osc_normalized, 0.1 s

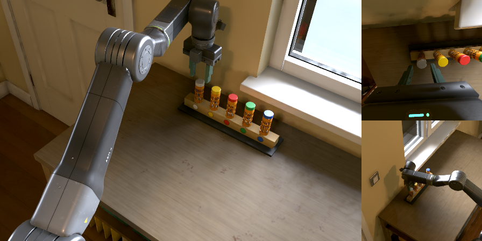R 779 127 149, 0 -1 -100, 1 -100 1, 46. Base. Camera -86 -402 940, 59 40 -70, 59 -81 3

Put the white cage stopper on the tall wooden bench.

[0.002, 0.002, -0.029, 0.000, 0.000, 0.000, 0.16, 0.000, 0.000, 0.000]
